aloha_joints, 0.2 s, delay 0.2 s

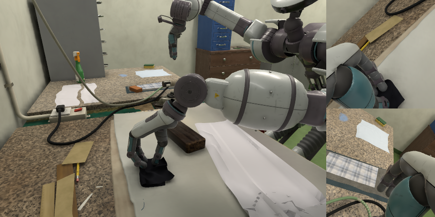R joints 167 46 -121 111 -78 115 -23, 646 -306 233, -1 1 -100, -23 -97 -1, 52, tips 22 21 153, 30 94 154, 6 94 154. L joints 109 47 -69 80 67 -60 13, 941 307 21, 1 3 -100, -95 30 0, 12, tips 21 -42 153, 30 -74 154, 6 -74 154. Torso joints 287. Camera 1053 833 402, -27 -89 -37, -96 29 -2
[1.899, 0.827, -1.199, 1.388, 1.176, -1.054, 0.235, 0.10, 0.021, -0.042, 0.153, 0.030, -0.074, 0.154, 0.006, -0.074, 0.154, 2.906, 0.801, -2.117, 1.941, -1.359, 2.009, -0.406, 0.44, 0.022, 0.021, 0.153, 0.030, 0.094, 0.154, 0.006, 0.094, 0.154, 0.287]

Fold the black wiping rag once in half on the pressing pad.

[1.900, 0.817, -1.201, 1.383, 1.151, -1.059, 0.272, 0.23, 0.021, -0.031, 0.153, 0.030, -0.084, 0.154, 0.006, -0.082, 0.154, 2.906, 0.801, -2.117, 1.940, -1.359, 2.009, -0.407, 0.44, 0.022, 0.021, 0.153, 0.029, 0.095, 0.155, 0.006, 0.095, 0.154, 0.287]
